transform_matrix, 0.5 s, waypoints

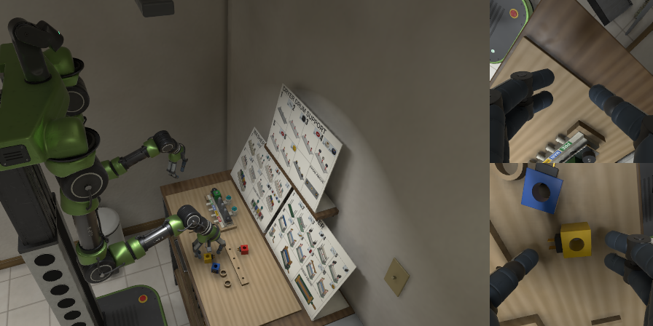R 446 -169 62, -2 0 -100, -98 20 2, 61, tips 0 -40 145, 12 39 146, -12 39 146. L 446 279 126, -1 0 -100, 83 56 -1, 33, tips 0 25 145, 12 -24 147, -12 -24 147. Base. Camera 172 -1090 1353, 31 70 -65, 92 -38 4
right matrix: -0.202 -0.979 -0.021 0.446 -0.979 0.202 0.001 -0.169 0.003 0.021 -1.000 0.062; gripper: 0.061; thumb: 0.000 -0.040 0.145; index: 0.012 0.039 0.146; middle: -0.012 0.039 0.146
left matrix: -0.560 0.829 -0.006 0.446 0.829 0.560 -0.004 0.279 0.000 -0.007 -1.000 0.126; gripper: 0.033; thumb: 0.000 0.025 0.145; index: 0.012 -0.024 0.147; middle: -0.012 -0.024 0.147
base: 0.000 0.000 0.000

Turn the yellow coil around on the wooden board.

right matrix: -0.202 -0.979 -0.019 0.446 -0.979 0.202 0.009 -0.171 -0.005 0.020 -1.000 0.041; gripper: 0.062; middle: -0.012 0.039 0.147
left matrix: -0.560 0.829 -0.005 0.446 0.829 0.560 -0.004 0.279 -0.001 -0.007 -1.000 0.126
